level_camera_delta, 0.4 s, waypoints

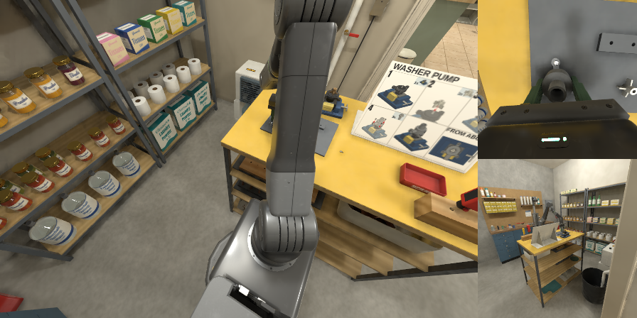R 186 581 637, 6 99 13, 92 0 -40, 54. Base. Head 29 54. Camera 1518, 0 81 58, 100 0 0

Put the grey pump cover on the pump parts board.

R500503499500500500521 E499499
